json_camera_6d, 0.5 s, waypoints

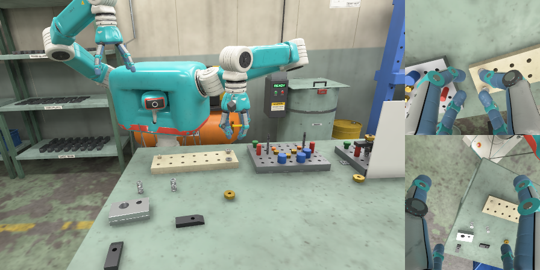R -288 -216 785, 4 93 36, 93 9 -35, 126, tips 0 -73 123, 72 0 123, 0 72 123, -72 0 123. L 98 -5 726, 4 93 36, -85 22 -47, 30, tips 0 22 123, 21 0 123, 0 -21 124, -21 0 123. Base. Camera 395, -4 -93 -36
{"right": {"position": [-0.288, -0.216, 0.785], "rotation": [0.356, -0.353, 0.865, 0.934, 0.094, -0.346], "gripper": 0.126, "thumb": [0.000, -0.073, 0.123], "index": [0.072, 0.000, 0.123], "middle": [0.000, 0.072, 0.123], "ring": [-0.072, 0.000, 0.123]}, "left": {"position": [0.098, -0.005, 0.726], "rotation": [0.520, 0.290, -0.803, -0.853, 0.221, -0.473], "gripper": 0.030, "thumb": [0.000, 0.022, 0.123], "index": [0.021, 0.000, 0.123], "middle": [0.000, -0.021, 0.124], "ring": [-0.021, 0.000, 0.123]}, "base": [0.000, 0.000, 0.000]}

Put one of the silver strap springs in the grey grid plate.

{"right": {"position": [-0.288, -0.214, 0.784], "rotation": [0.356, -0.353, 0.865, 0.934, 0.094, -0.346], "gripper": 0.126, "thumb": [0.000, -0.073, 0.123], "index": [0.072, 0.000, 0.123], "middle": [0.000, 0.072, 0.123], "ring": [-0.072, 0.000, 0.123]}, "left": {"position": [-0.076, 0.067, 0.660], "rotation": [0.505, 0.292, -0.812, -0.862, 0.218, -0.458], "gripper": 0.028, "thumb": [0.000, 0.021, 0.123], "index": [0.022, 0.000, 0.123], "middle": [0.000, -0.021, 0.124], "ring": [-0.021, 0.000, 0.123]}, "base": [0.001, 0.000, 0.000]}
